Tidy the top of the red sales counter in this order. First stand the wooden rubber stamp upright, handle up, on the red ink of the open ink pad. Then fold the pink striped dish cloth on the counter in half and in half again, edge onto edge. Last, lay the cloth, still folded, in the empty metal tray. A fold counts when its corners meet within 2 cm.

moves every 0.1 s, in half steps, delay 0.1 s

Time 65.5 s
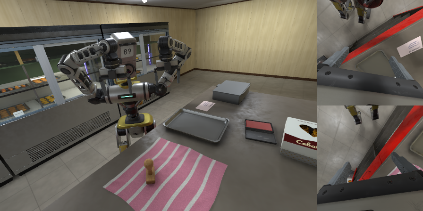C527 R445565422500600500600500508110e381530449 L507568458500600500600500507110e540535518

hold
R500494500 L500494500
R500480500e500482500 L500480500e500482500
R500464500e500464500 L500464500e500464500
R500452500e500454500 L500454500e500454500
R500452500e502456500 L500452500e498454500
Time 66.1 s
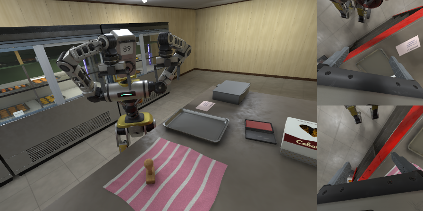C527 R445559422500600500600500508110e381526449 L507563458500600500600500507110e539532518

R500456500e500458500 L500456500e500456500
R500468500e496458499 L500468500e504460501
hold
R500498500 L500498500
hold
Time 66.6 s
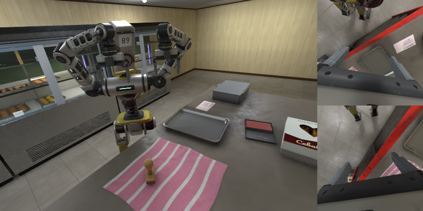C527 R445551422500600500600500508110e381515449 L507555458500600500600500507110e540521518

hold
hold
hold
L501500496498498500500
L501506486496492501500
L501512474491482504500e507504493
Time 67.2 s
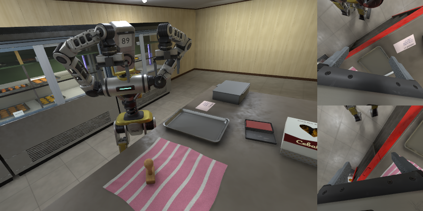C527 R445551422500600500600500508110e381516449 L507555457500600499600500508110e540522518

L502518458487472506500e512506490
L502522443480464509500e515508486
L502526431477458512500e517510487
L500528423474452518500e519512483
L499530414472448521500e522516482
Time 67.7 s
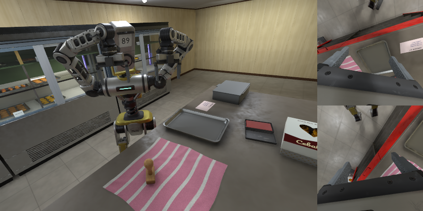C527 R445551422500600500600500508110e381516449 L507560445495599485594509534110e542523515

L498530410469444527500e524518482
L496526408468444533500e526520482
L492524409468444541500e526522480
L487520412469448547500e526524480
L482514418472452552500e524524480
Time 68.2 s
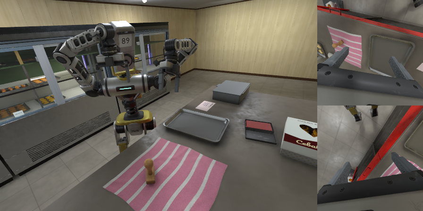C527 R445551422500600500600500508110e381516449 L506567422485588455560544567110e548527510

L479508427474458554500e524526480
L474506439478462557500e523526484
L470502450481470558500e521526485
L471498460486476556500e519524487
L471494470488482553500e516522489
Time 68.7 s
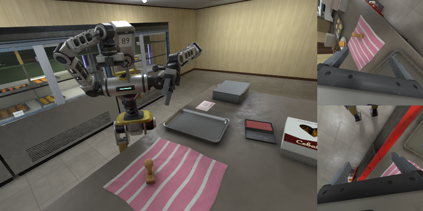C527 R445551422500600500600500508110e381516449 L500570404468564430503574567110e554533504

L471492481491488549500e516520491
L476494488495492542500e514518492
L481494493496496534500
L487496496498498524500
L492498497499500514500
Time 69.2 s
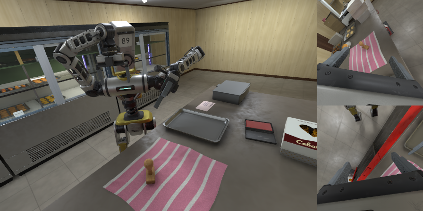C527 R445551422500600500600500508110e381516449 L493568398453543423465572561110e557538502

hold
hold
hold
hold
L502498500500498500500
L511496498499496504500
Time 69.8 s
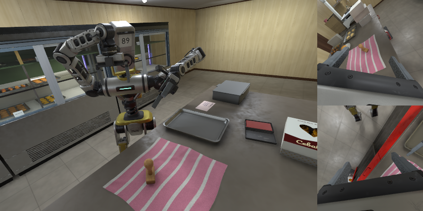C527 R445551422500600500600500508110e381516449 L492568398451540422461569560110e558539501

L523494494501492506500
L538490491500488510500e512522510
L551488487501484514500e516532513
L562488485503482519500e518538515
L570490484504478523500e520544516
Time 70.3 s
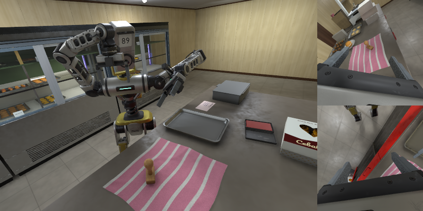C527 R445551422500600500600500508110e381516449 L501566396456536418448565556110e560543504

L576494483503476527500e520550514
L580502482505476531500e520556512
L581510480508476534500e519562506
L577518477512476537500e519568497
L570528474513478541500e516572489
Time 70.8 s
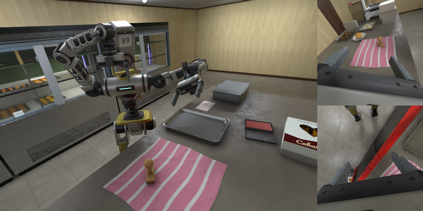C527 R445551422500600500600500508110e381516449 L522566391465530411422543546110e566558507

L557540468515482541500e514576476
L537550462517486542500e511572463
L518556455519488540500e507572450
L497558449522492538500e501566437
L476558443524496535500e493554426
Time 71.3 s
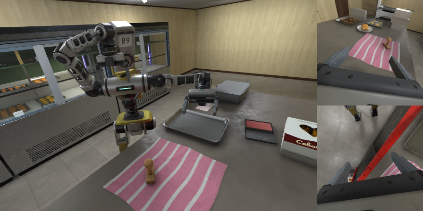C527 R445551422500600500600500508110e381516449 L532578381466531411407504537110e569578499

L454554439527498529500e487542416
L436552440528500523500e481530413
L421544441527504517500e476516410
L413534444526504511500e468502405
L410526447526504505500e464486408
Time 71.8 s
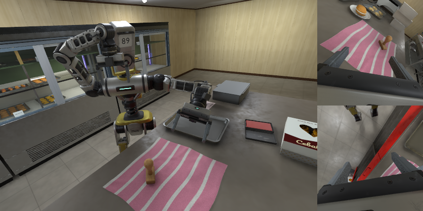C527 R445551422500600500600500508110e381516449 L517591365457543421410473535110e564588476

L411520451523502496500e459472411
L416512458520500489500e456466419
L423504464519498487500e453454424
Re500500500 L435496468515496482500e451448434
L446490472512492480500e451446444
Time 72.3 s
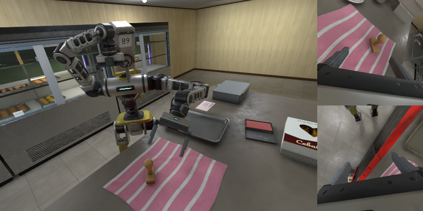C527 R445551422500600500600500508110e381516449 L494595353460561432408473530110e553581453

L458486476508490479500e453446455
L469482478504490478500e457446466
L477478482502490480500e458448472
L485474483499490482500e463452479
L490476486499490484500e466458484
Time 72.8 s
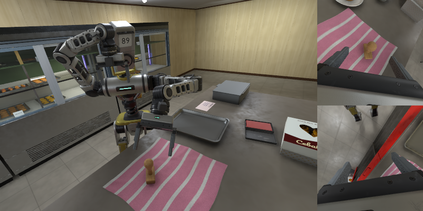C527 R445551422500600500600500508110e381516449 L485591347478570432403489520110e540566442

L494478489499490486500e472466489
L497484493498492489500e479474492
L499488496497496493500
L500494498499498496500
hold
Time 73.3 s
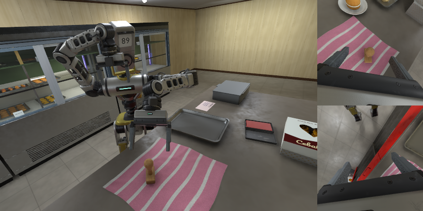C527 R445551422500600500600500508110e381516449 L484586345490571430401500514110e534558439

hold
hold
L498520487500500500475
L495540473500500502460
L492554464500500502464
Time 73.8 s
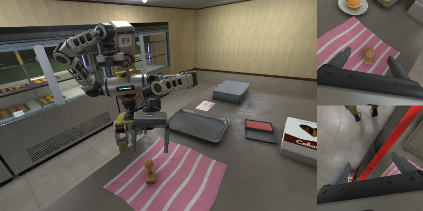C527 R445551423500600500600500508110e381516449 L484589343491571430401500513083e533559439

L493554462500500500490
L496548467
L497540473
L499522486
L499508496
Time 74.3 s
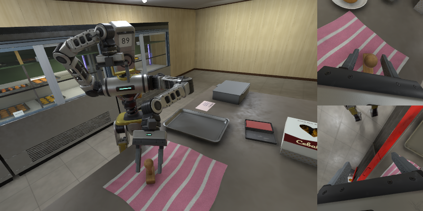C527 R445551422500600500600500508110e381516449 L482601335490571430401500514059e527565434

hold
L500500500500500500460
L500500500500500500460
L500500500500500500460
L500500500500500500490
L500500500500500500490
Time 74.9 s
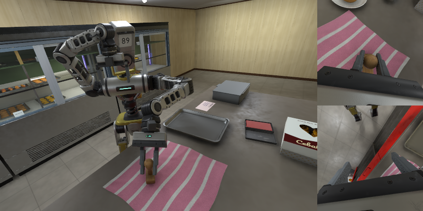C527 R445551422500600500600500508110e381516449 L482601334490571430401500514029e527566433

L500500500500500500490
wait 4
L506476503500496500500
L511452504500492500500
L521430508500488500500
L534428514500484500500
L561440523500478500500
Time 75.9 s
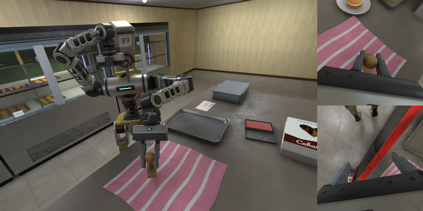C527 R445551422500600500600500508110e381516449 L485593335494571430400500508029e527562434

L584462531500472500500e539474531
L599484536500470500500e550482539
L605496539500472500500
L609500540502472500500
L608500542502472500500
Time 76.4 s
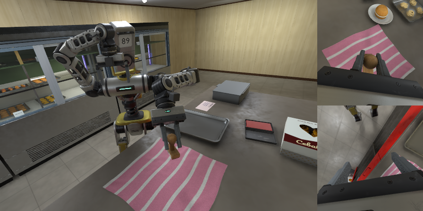C527 R445551422500600500600500508110e381516449 L506583344511570430401500485029e538556443

L604500545500472500500
L603500549500472500500
L602502553500474500500
L600502557502474500500e541504552
L597500560502474498500e537504553
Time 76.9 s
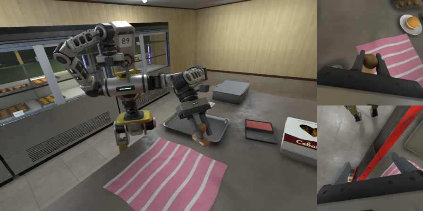C527 R445551422500600500600500508110e381516449 L534584356527571435408499460029e551558455

L595498562500476500500e535508553
L592500565500478500500
L592500567500478500500
L591500569500476500500
L589500569500476500500
